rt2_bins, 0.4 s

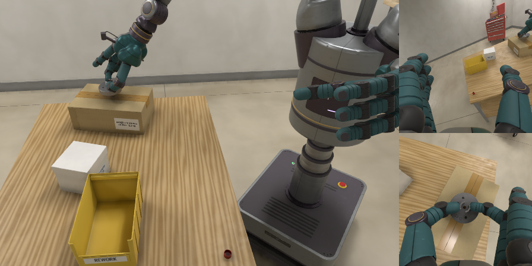R 609 -754 174, 45 -41 -80, -55 -83 11, 23, tips 0 -28 208, 37 137 227, 0 23 210, -37 138 227. L 673 88 439, 65 -74 -18, -74 -56 -36, 202, tips 0 120 232, 37 -117 234, 0 -117 234, -37 -117 234. Camera 1273 207 767, -64 -47 -60, -60 80 2

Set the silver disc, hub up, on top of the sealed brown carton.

0 127 127 125 128 128 128 245 128 128 128 128 128 128 128 128 128 128 128 128 128 128 128 128 128 128 0 128 128 128 128 128 128 128 128 128 128 128 128
